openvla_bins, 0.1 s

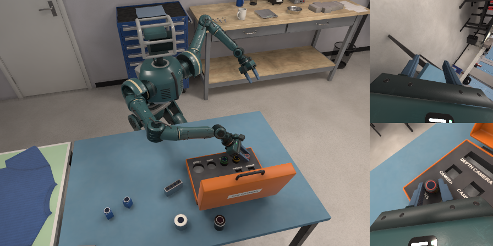R 314 170 1258, 72 62 31, -28 67 -69, 36. L 465 -290 1659, 52 85 12, 48 -18 -86, 60. Base. Camera 1857, -3 -73 -69

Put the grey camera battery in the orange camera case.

128 120 121 128 128 128 83 128 128 128 128 128 128 138 128 128 128
